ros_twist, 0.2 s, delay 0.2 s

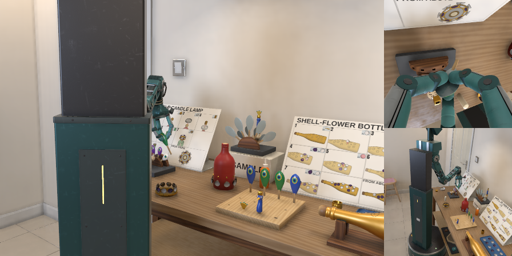R 473 -140 142, -27 -24 -93, -91 -25 33, 6, tips 0 -9 151, 9 5 150, -12 7 153. Base. Camera -1009 -168 424, 99 -6 -16, -6 -100 2

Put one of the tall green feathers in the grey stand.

twist: {linear: {x: 0.131, y: 0.177, z: -0.034}, angular: {x: -0.41, y: 0.37, z: -0.05}}
gripper: {position: 0.000}
thumb: {thumb_x: 0.000, thumb_y: 0.000, thumb_z: 0.000}
index: {index_x: 0.000, index_y: 0.000, index_z: 0.000}
middle: {middle_x: 0.000, middle_y: 0.000, middle_z: 0.000}
cmd_vel: {linear: {x: 0.000, y: 0.000}, angular: {z: 0.00}}
